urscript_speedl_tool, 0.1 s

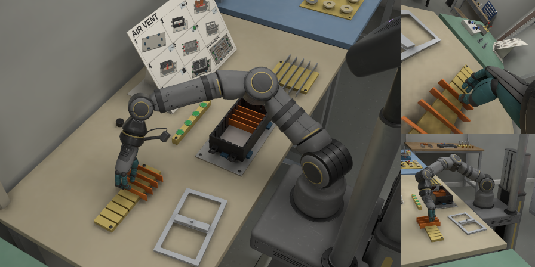R -211 1007 809, 0 100 0, -50 0 -86, 12, tips 13 27 105, 20 52 105, 6 52 105. Base. Camera 1922, -1 71 70, 100 2 0

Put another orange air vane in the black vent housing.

speedl(in_tool([-0.002, 0.004, 0.044, 0.00, 0.00, 0.00]), a=5)
rq_move(218)
set_thumb([0.000, 0.000, 0.000])
set_index([0.000, 0.000, 0.000])
set_middle([0.000, 0.000, 0.000])
set_base([0.000, 0.000, 0.00])
